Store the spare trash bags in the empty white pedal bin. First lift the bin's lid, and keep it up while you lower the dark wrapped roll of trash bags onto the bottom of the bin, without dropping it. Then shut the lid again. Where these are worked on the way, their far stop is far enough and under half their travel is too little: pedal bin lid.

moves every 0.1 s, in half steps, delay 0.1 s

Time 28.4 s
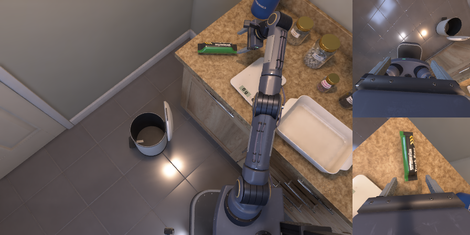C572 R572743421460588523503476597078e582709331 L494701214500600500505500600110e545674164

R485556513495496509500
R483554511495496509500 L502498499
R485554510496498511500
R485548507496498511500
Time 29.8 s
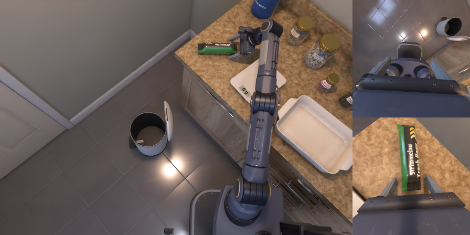C572 R567760424450585517502481598078e584720337 L494701215500600500504500600110e545674164

hold
hold
R500498497500500500493
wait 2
R500498497501500502504
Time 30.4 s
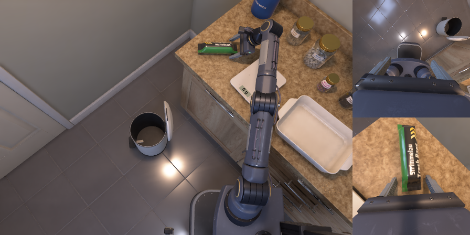C572 R567760424450585517502481598078e584720337 L494701215500600500504500600110e545674164

hold
R502498496500500500504
R503498497500500500504
hold
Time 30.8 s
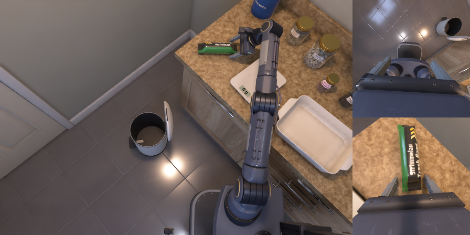C572 R567760424449584517502481598072e583719336 L494701215500600500504500600110e545674164

hold
R500498497500500500493
hold
R500498497500500500493
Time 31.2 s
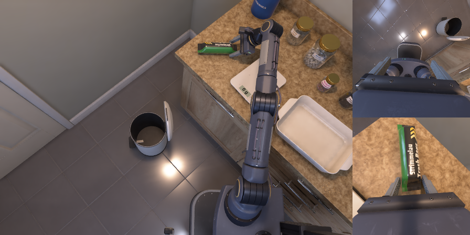C572 R567760424449584518502481598058e584719337 L494701215500600500504500600110e545674164

hold
R500498497500500500493
hold
hold
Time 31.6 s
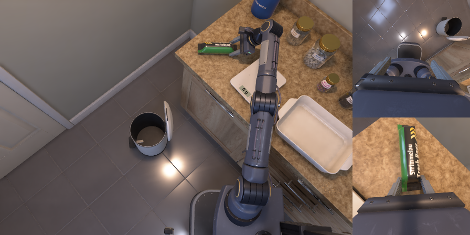C572 R567760424449584517502481598050e584720337 L494701215500600500504500600110e545674164

hold
R502498496500500500493
R502498496500500500504
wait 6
R499472498506496513500
R496446498513492525500
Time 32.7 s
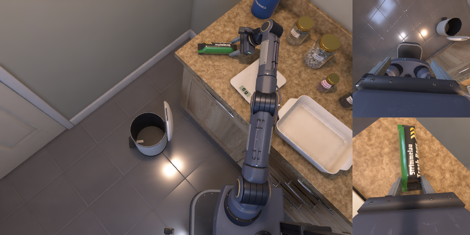C572 R567760424449584517502481598049e583719337 L494701215500600500504500600110e545674164

R499426498519492531500
R499418498520494530500
R499410498522494526500
R499406498524494522500
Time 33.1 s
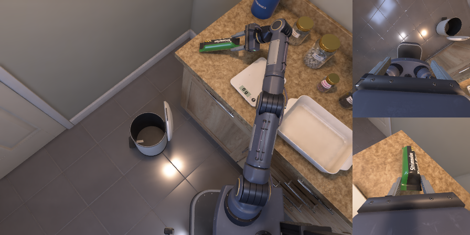C572 R566747424433571523502470595049e589716334 L494701215500600500504500600110e545674164

R496404498525496518500
R492404496523500512504
R482408491515502506500
R470414486507504502500
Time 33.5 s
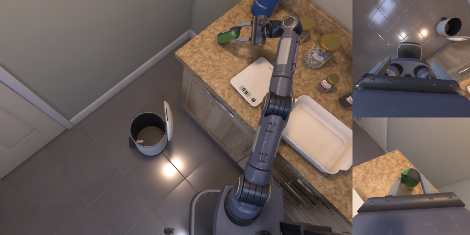C572 R565728425425557532504455589049e591710330 L495701215500600500504500600110e545674164

R451436476492508499500
R435454466478512495500
R417470463475512492500
R403478469479512491500
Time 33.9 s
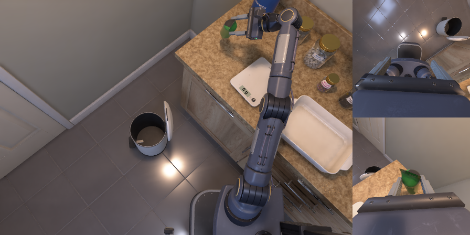C572 R555714420427560533508460591048e585703326 L494701215500600500504500600110e545674164

R394484474484510493500
R398490478488508495500
R398496481491506495500
R398502481492506494500
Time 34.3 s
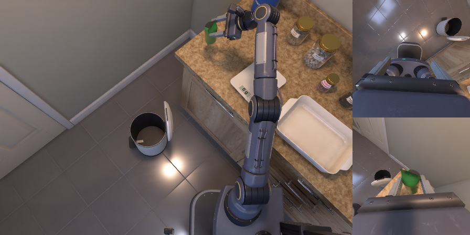C572 R533712415433568530513471595048e574698323 L494701215500600500504500600110e545674164

R398508481493508495500
R398508478493508495500
R399510475493508495500
R403514474495508497500
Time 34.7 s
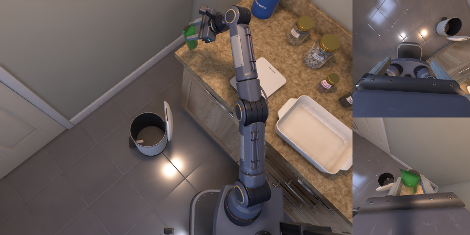C572 R511714412438573529518477596048e563698322 L494701215500600500504500600110e545674164

R402518473496510495500
R403520469498510494500
R404522466499510496500
R412520467500510497500
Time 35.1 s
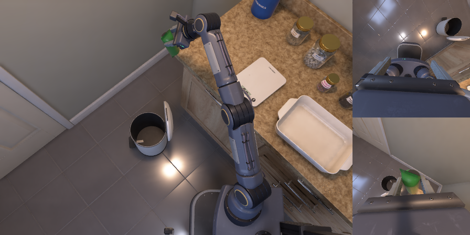C572 R489718406444577531523479595048e551700320 L494701215500600500504500600110e545674164

R444512477
R484500490
hold
hold
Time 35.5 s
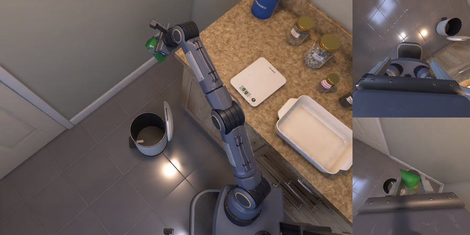C572 R477721402446578533527479594048e544700317 L494701215500600500504500600110e545674164

hold
R502496496500502500500
R503498497e490506498 L503502497
R503502497e492510499 L503506497
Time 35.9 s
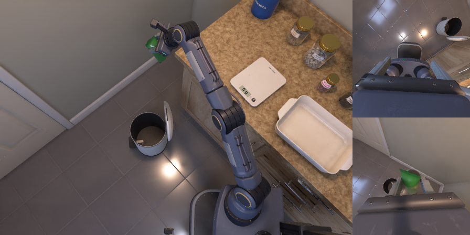C572 R477721402447578533528479594048e545700317 L494701215500600500504500600110e545674164

R502510496e496516501 L503510497e498512501
R503514497e498522501 L503518497e498520501
R503522497e498530501 L502526496e498528501
R503528497e500536503 L500530497e498534504
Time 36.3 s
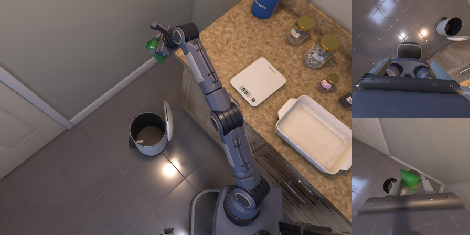C572 R477724402447578533528479594048e544703316 L495703215500600500505500600110e545677164

R502534496e500540503 L502536499e498540504
R502540496e500542500 L503544497e500542500
R502546496e500542497 L503548497e500544497
R503552497e502540496 L502554496e502544496
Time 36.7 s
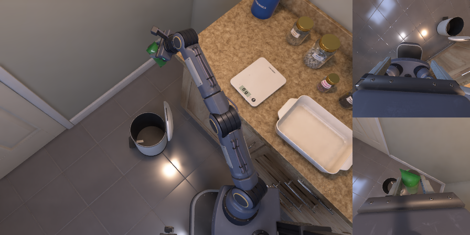C572 R477732402447578533528479594048e544710316 L494712215500600500505500600110e545684164

R503546497e500540497 L502550499e502542499
R503538497e498544501 L503542497e498542501
R503536497e498546504 L503540497e497544503
R503538497e500548503 L503540497e500544503
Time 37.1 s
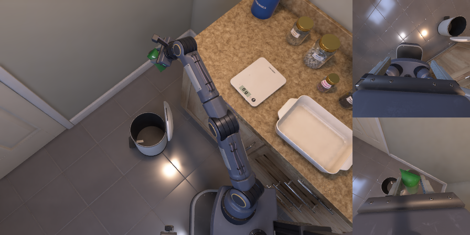C572 R477742402447578533528479594048e544719315 L494721215500600500504500600110e546693163

R503538497e498546501 L502540499e500544503
R503538497e498544501 L502542499e498542501
R502540496e498544501 L502542496e498544501
R503540497e498546501 L502542496e498544501
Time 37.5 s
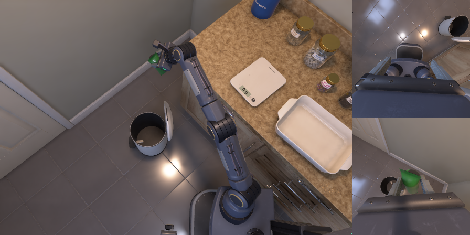C572 R477752402447578533528479594048e544728316 L494731215500600500504500600110e546703164

R503540497e498546501 L503544497e498544501
R503540497e500546503 L502544499e498544501
R502540496e500544500 L502542499e498542501
R503538497e498544501 L503542497e498544501
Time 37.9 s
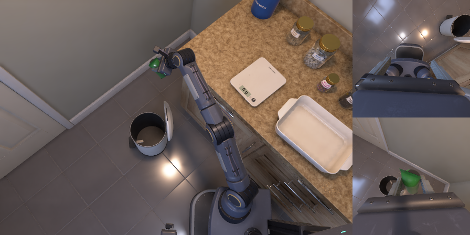C572 R477761402447578533528479594048e544737316 L494741215500600500504500600110e546712163

R500538497e497548503 L503540497e498544501
R502538499e500544503 L502540499e498542501
R503540497e500542500 L502542499e498542501
R503538497e498544501 L502542496e500542503
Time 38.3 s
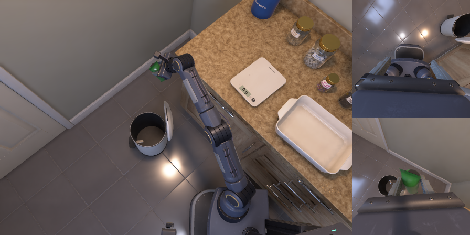C572 R477770402447578533528479594048e544746316 L494750215500600500504500600110e546721163

R502536496e498548501 L502540496e500544503
R503540497e500546503 L502542499e498544501
R503540497e500546503 L502542499e498544501
R502540499e498546501 L502544499e498544501
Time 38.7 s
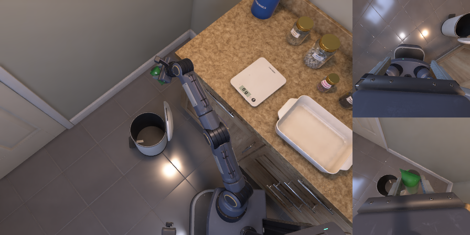C572 R477779402447578533528479594048e544756316 L494759214500600500504500600110e546730164

R502536499e498546501 L503540497e498542501
R502540499e498544501 L503544497e500542500
R503538497e498544501 L502540499e498542501
R502538496e500542500 L502540499e498542501
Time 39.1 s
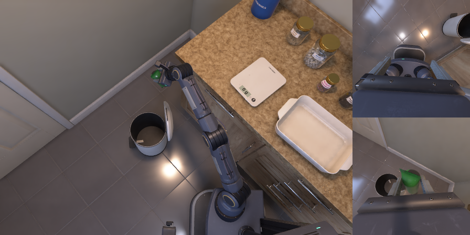C572 R477787402447578533528479594048e544765316 L495767214500600500505500600110e546739163

R503538497e500542500 L502540499e498542501
R503540497e498544501 L502544496e500544500
R502536499e498546501 L502540499e500544503
R500538497e498546501 L502540499e500542503
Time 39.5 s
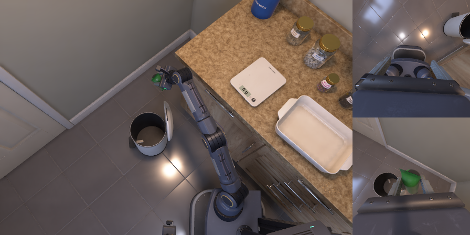C572 R477798402447578533528479594048e544774315 L494777214500600500504500600110e546748163

R502540499e498544501 L502542499e498542501
R503540497e498544501 L503544497e500544500
R503538497e500546503 L502540499e498544501
R503538497e501544502 L502540499e498544501
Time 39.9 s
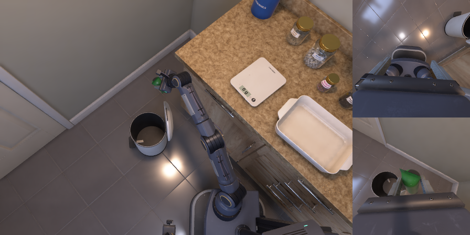C572 R477807402447578533528479594048e544783316 L495786215500600500504500600110e546758164

R502540499e498544501 L500544497e500542500
R502538499e498544501 L502542496e500542500
R500532497e498546504 L502534499e498542504
R503526497e498552507 L502530499e495544507
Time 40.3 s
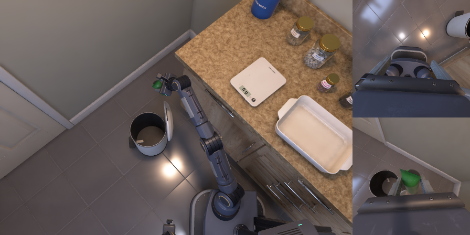C572 R477815402447578533528479594048e544792316 L494794214500600500504500600110e546767164

R502518499e497542505 L502522499e497534505
R502512499e497524503 L502516499e500520503
R502506499e498510501 L502508499e500508500
hold
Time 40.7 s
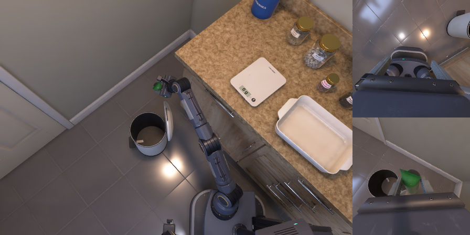C572 R477821402447578533528479594048e543800316 L494800215500600500504500600110e545774164

hold
hold
R470520492497508503500
R437546485493518504500
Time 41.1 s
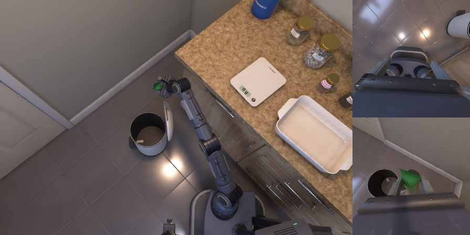C572 R477821402447578533528479594048e543801316 L494801215500600500504500600110e545774164

R424566478488524502500
R433568476489526499500
R444576471489528496500
R455584468488530495500
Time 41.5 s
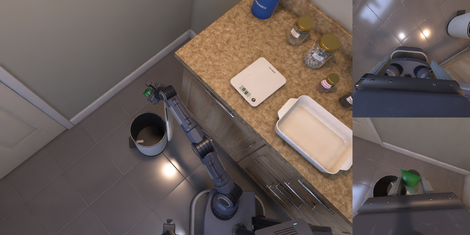C572 R462836398453580536545487588048e535804314 L494801215500600500504500600110e545774164

R466588466486530493500
R473590468488528492500
R480592470489528491500
R484592472491528492500
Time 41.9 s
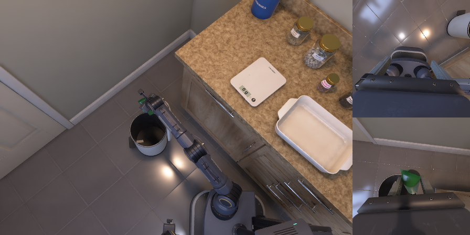C572 R454856391465586537562491578048e526807309 L494801214500600500504500600110e545774164

R490594472491528495500
R495596473491528495500
R499596474493528495500
R498592478496526495500
